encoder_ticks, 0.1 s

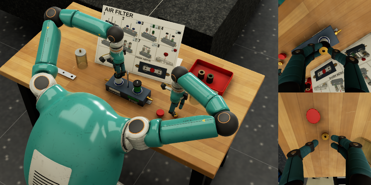R joints 128 95 -87 134 107 -84 65, 383 -254 897, 0 0 -100, 100 0 0, 33, tips 0 -25 145, 12 25 147, -12 24 147. L joints 137 59 -78 117 -65 89 144, 396 62 964, 0 0 -100, 57 82 0, 13, tips 0 15 144, 12 -14 145, -12 -16 146. Torso joints 355. Base. Camera -653 -660 2337, 55 32 -77, 50 -86 0
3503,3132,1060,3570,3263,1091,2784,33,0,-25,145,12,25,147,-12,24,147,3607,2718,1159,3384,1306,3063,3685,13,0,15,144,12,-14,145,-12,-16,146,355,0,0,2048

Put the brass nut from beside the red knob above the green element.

3502,3132,1060,3571,3262,1092,2784,32,0,-25,145,12,24,146,-12,25,146,3572,2709,1203,3379,1292,3092,3384,0,0,-18,123,12,12,133,-12,12,132,355,0,0,2048
